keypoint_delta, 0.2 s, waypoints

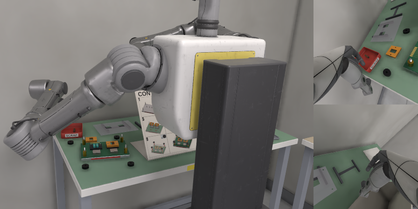R -22 375 1404, -1 100 0, 56 0 83, 21, tips 16 25 122, 17 76 124, 7 47 80, -11 43 71. L -418 513 1245, 0 100 1, -19 1 -98, 29, tips 15 -20 122, 16 -82 124, 7 -47 80, -11 -43 71. Base. Camera 589, 1 30 96, 100 -4 0

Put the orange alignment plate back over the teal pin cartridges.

R558499531493500502513499497t500500500i500500500m500500500r500500500 L540503509506500495494500506t500501500i500500500m500500500r500500500 B500500500
